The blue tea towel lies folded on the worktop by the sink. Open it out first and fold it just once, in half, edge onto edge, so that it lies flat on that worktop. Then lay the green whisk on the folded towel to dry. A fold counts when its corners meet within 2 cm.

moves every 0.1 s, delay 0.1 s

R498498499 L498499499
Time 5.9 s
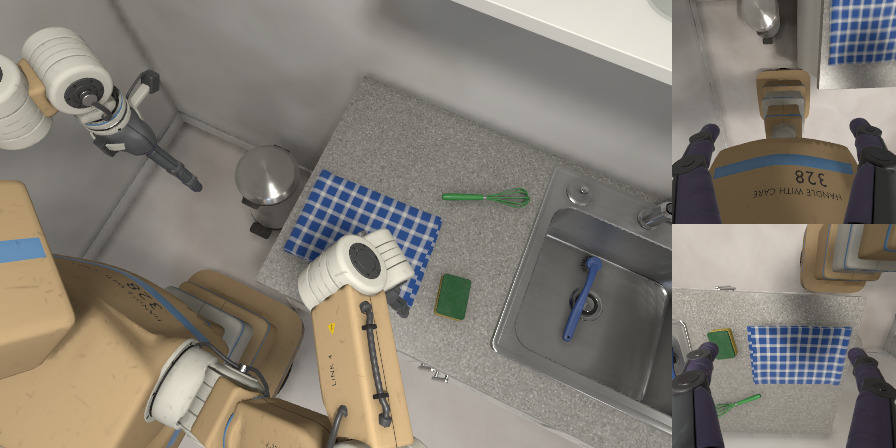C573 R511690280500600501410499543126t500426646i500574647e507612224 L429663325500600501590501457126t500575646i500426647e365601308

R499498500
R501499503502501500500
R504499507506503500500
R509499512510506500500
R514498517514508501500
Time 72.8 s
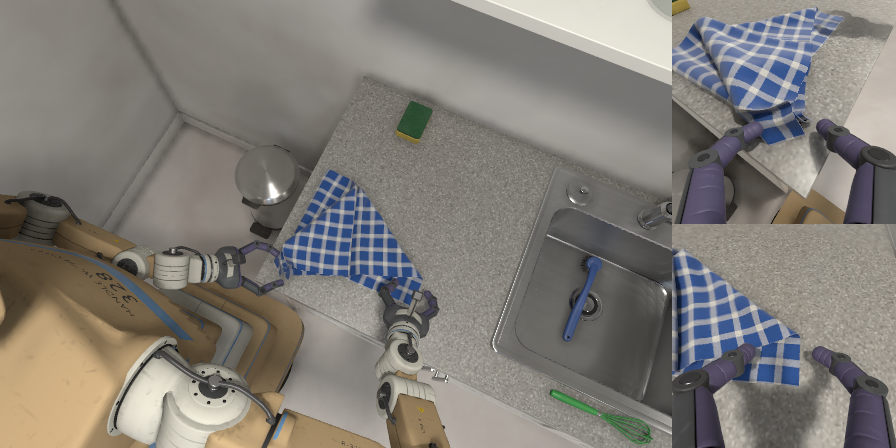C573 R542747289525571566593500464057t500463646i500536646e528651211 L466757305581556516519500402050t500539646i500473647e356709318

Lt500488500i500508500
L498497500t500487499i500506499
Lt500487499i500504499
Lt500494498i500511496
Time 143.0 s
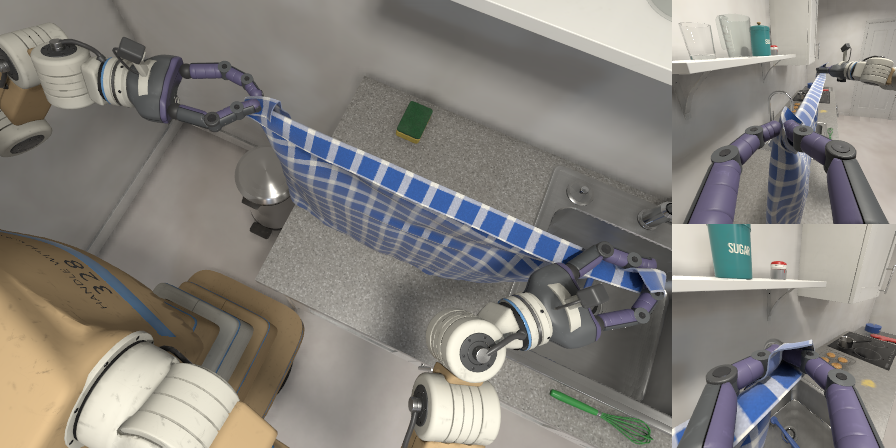C573 R589628276594504533533500405000t500492645i500505644e514649196 L472628332599502487487499401000t500506647i500490647e365667346

hold
hold
hold
hold
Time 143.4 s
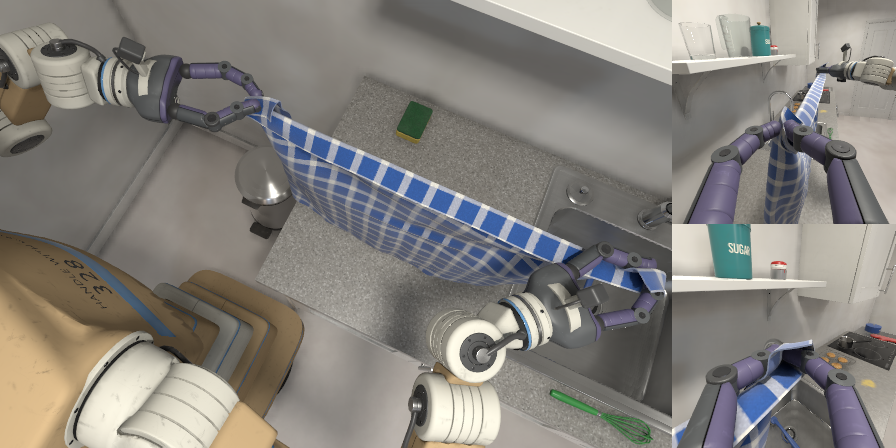C573 R589628276594504533533500405000t500492645i500505644e514649196 L472628332599502487487499401000t500506647i500490647e365667346

hold
hold
hold
hold
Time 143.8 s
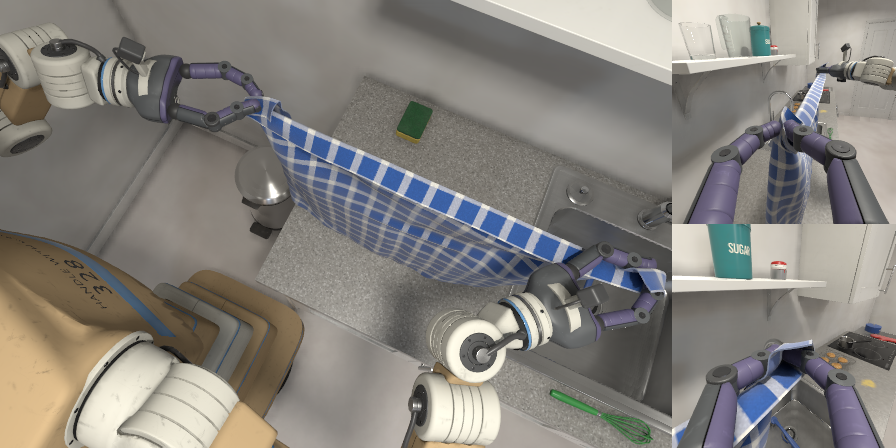C573 R589628276594504533533500405000t500492645i500505644e514649196 L472628332599502487487499401000t500506647i500490647e365667346

hold
hold
hold
hold
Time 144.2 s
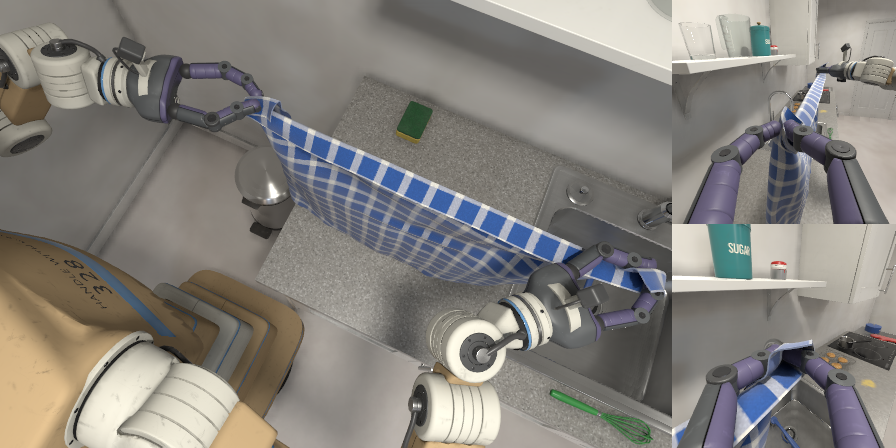C573 R589628276594504533533500405000t500492645i500505644e514649196 L472628332599502487487499401000t500506647i500490647e365667346

hold
hold
hold
Le498496506
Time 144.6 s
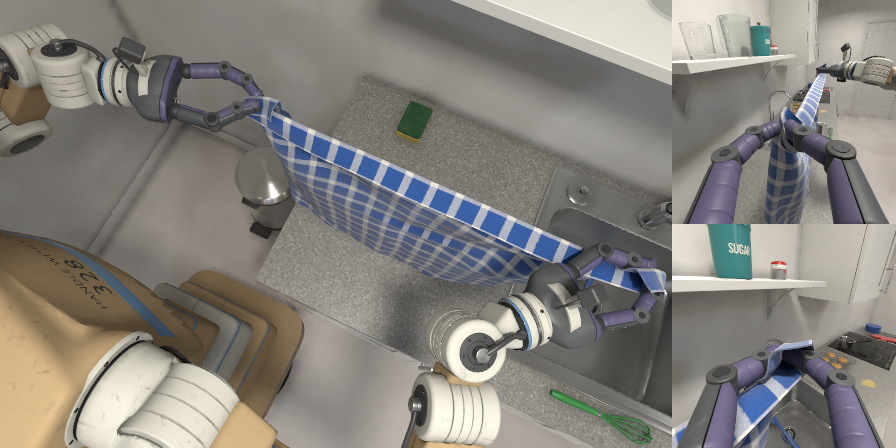C573 R589628276594504533533500405000t500492645i500505644e514649196 L472628332599502487487499401000t500506647i500490647e365667346

Le493490515
Le489484520
Le487481521
R512498515500498500500e511495513 L510499514500496501500e498481514
